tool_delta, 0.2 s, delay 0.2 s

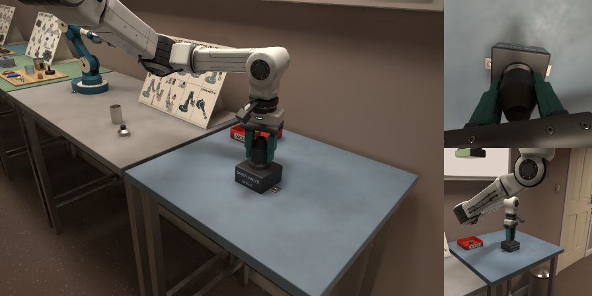R 101 401 753, 0 100 0, -90 0 44, 46. Base. Camera 484, 0 46 89, 100 -1 0

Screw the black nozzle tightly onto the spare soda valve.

R501499502500500605490 B500500500
